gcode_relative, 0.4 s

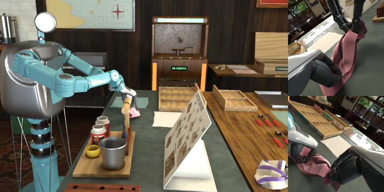R 587 -91 99, -5 19 -98, 97 25 0, 3, tips 16 33 124, 20 54 125, 4 47 126. L 574 16 16, -6 -19 -98, -96 26 0, 5, tips 12 -39 123, 20 -50 125, 4 -68 124. Base. Camera 747 -1573 601, -5 96 -28, 100 5 1

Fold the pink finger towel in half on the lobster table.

T1 G91 G1 X0.1 Y-1.4 Z10.6 A0.0 B0.0 C0.0 S0.0
T2 G91 G1 X0.0 Y0.0 Z0.0 A0.0 B0.0 C0.0 S0.0
